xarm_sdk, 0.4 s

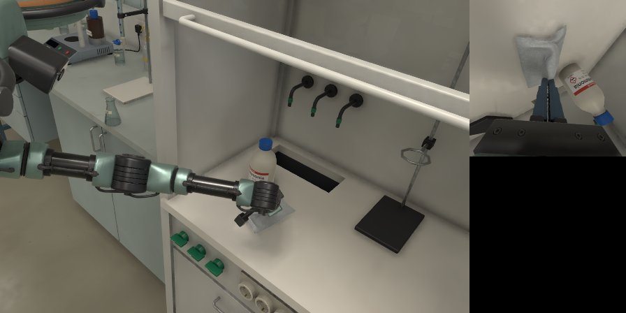R 695 173 949, 21 68 -70, -54 68 50, 2. Camera 511 -637 1676, 7 82 -57, 100 -5 6
arm.set_servo_cartesian([695.0, 173.0, 949.0, 144.6, 30.6, -161.7])
arm.set_gripper_position(21)

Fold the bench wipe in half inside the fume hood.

arm.set_servo_cartesian([718.3, 142.3, 950.0, 149.7, 32.0, -161.5])
arm.set_gripper_position(0)
